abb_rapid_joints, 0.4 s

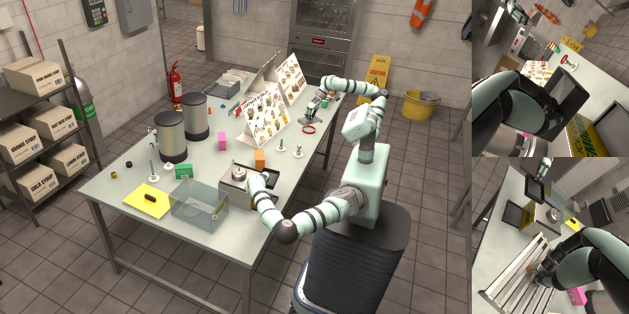R joints 51 117 -18 116 161 -80 -10, 377 -309 357, 7 -5 -100, 50 86 0, 6, tips 13 29 106, 16 47 105, 4 47 105. L joints 71 82 -61 115 151 -48 -53, 449 146 210, 15 -37 -92, 1 93 -37, 0, tips 13 -34 103, 18 -43 105, 4 -43 105. Torso joints 230. Base. Camera 30 1288 1314, 35 -71 -61, -89 -45 0
T_ROB_R: MoveAbsJ [51.2,116.8,-18.1,115.7,161.1,-79.6,-9.8], vmax, fine, tool0;
T_ROB_R: g_MoveTo 5.8;
T_ROB_R: Set_thumb [12.9,28.6,105.9];
T_ROB_R: Set_index [16.3,47.0,105.0];
T_ROB_R: Set_middle [4.2,47.0,105.3];
T_ROB_L: MoveAbsJ [71.2,82.3,-60.7,114.6,151.4,-47.8,-53.4], vmax, fine, tool0;
T_ROB_L: g_MoveTo 0.0;
T_ROB_L: Set_thumb [12.7,-33.9,103.0];
T_ROB_L: Set_index [17.5,-42.9,104.9];
T_ROB_L: Set_middle [4.1,-42.7,105.0];
Set_torso [230.0];
Set_base [0.0,0.0,0.0];

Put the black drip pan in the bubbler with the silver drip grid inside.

T_ROB_R: MoveAbsJ [51.1,116.8,-18.2,115.7,161.1,-79.4,-10.0], vmax, fine, tool0;
T_ROB_R: g_MoveTo 0.0;
T_ROB_R: Set_thumb [15.0,60.0,91.9];
T_ROB_R: Set_index [16.9,29.8,96.4];
T_ROB_R: Set_middle [4.2,36.0,99.8];
T_ROB_L: MoveAbsJ [61.8,72.2,-63.6,107.4,148.1,-46.9,-66.8], vmax, fine, tool0;
T_ROB_L: Set_thumb [14.8,-62.0,87.0];
T_ROB_L: Set_index [15.5,-19.1,90.7];
T_ROB_L: Set_middle [4.2,-26.8,94.0];
Set_torso [231.0];
Set_base [0.0,0.1,0.0];
